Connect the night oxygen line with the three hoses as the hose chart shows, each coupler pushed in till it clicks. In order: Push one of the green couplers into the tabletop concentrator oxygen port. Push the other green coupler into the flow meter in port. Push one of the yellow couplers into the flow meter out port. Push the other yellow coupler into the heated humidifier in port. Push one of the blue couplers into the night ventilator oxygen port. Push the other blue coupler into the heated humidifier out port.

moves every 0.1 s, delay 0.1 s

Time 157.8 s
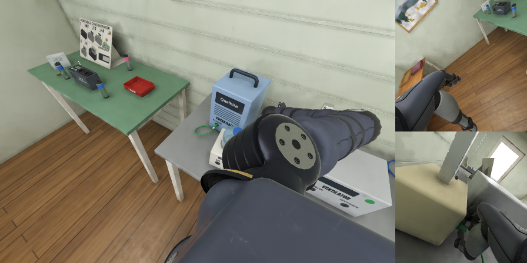C550 R616657359530595493576471441002t517534606i519558608m507545563r490542556l478542551e596572314 L389565235500600500584500446096t515512623i521394624m504394625r487393622l472396602e387563160 E442550

R500500500
R500500500
hold
hold
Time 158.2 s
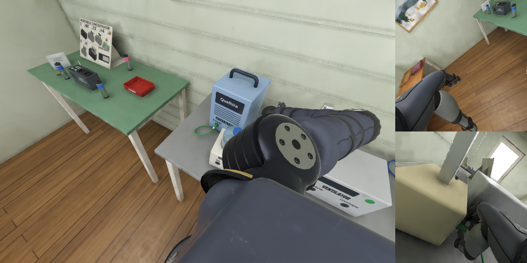C550 R616657359530595493576471441002t517534606i519558608m507545563r490542556l478542551e596572315 L389565235500600500584500446096t515512623i521394624m504394625r487393622l472396602e387563160 E442550

hold
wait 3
R500500501
hold
R501500502
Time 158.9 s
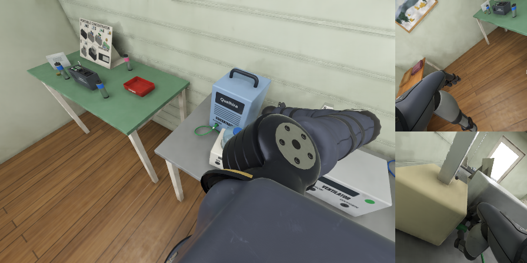C550 R615657359530595493576471441002t517534606i519558608m507545563r490542556l478542551e596572315 L389565235500600500584500446096t515512623i521394624m504394625r487393622l472396602e387563160 E442550

hold
R501500502
R502500503
hold
